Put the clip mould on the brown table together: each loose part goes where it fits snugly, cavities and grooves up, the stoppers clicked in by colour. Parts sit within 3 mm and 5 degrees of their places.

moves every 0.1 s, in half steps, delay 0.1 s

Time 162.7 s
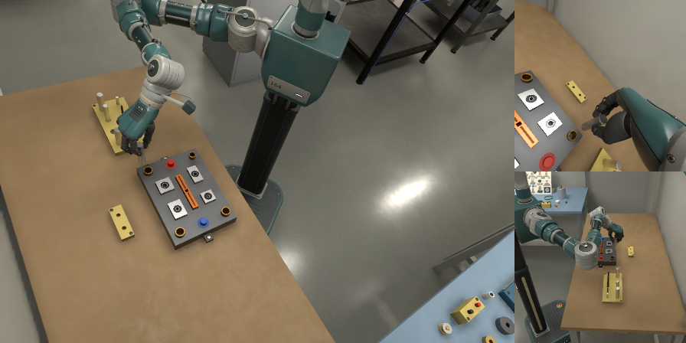C554 R465701393500600499437499423011t515533625i524558626m506560625r490543556l478542551e442659486

R568498412e508522377
R567498414499500502500e517522382
R567500414e526518386
R567504414e536516389
R566512416e540518400
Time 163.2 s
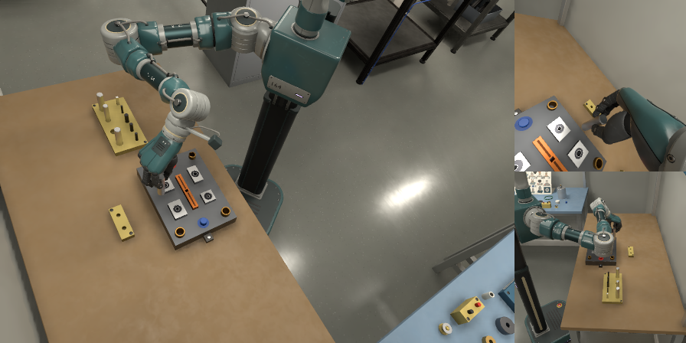C554 R482701369499600499437499423011t515533625i524558626m506560625r490543556l478542551e446665453

R560520422e541518415
R546532441e534516440
R532540461
R517536483
R508526497
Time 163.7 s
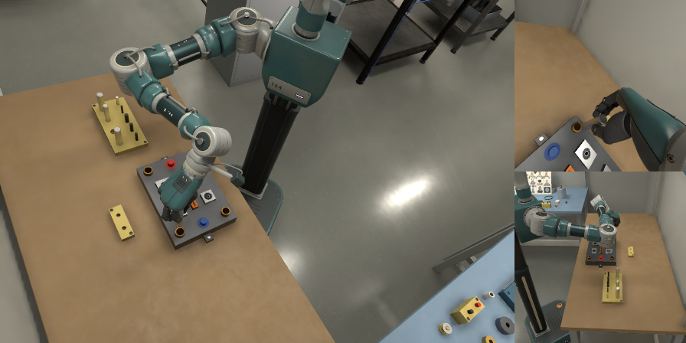C554 R495708351499600500437499423011t515533625i524558626m506560625r490543556l478542551e456669433

R504512501
hold
hold
R502498501
hold
hold
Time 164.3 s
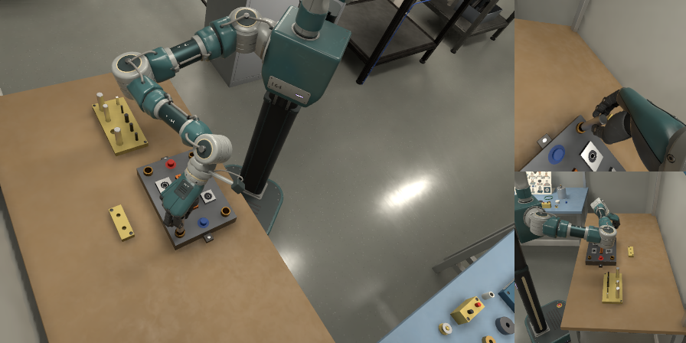C554 R496712351499600499437499423011t515533625i524558626m506560625r490543556l478542551e456671432

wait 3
R503498503
Rt503515495i498492497
hold
R504496501
hold
hold
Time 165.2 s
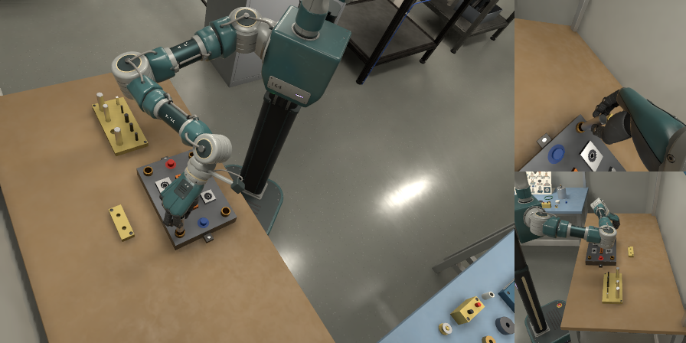C554 R496712351499600499437499423011t516533624i524558625m506560625r490543556l478542551e456672433

R504500501497500501500
R506502500495500502500
R504506501
R504508501
R502510501
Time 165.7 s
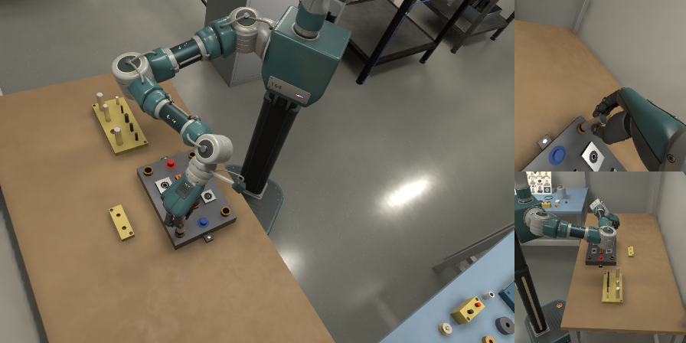C554 R496713351498600497437497423011t516533624i524558625m506560625r490543556l478542551e456672433

R504510501
R504508501
R504508501
R502508501
R502510501
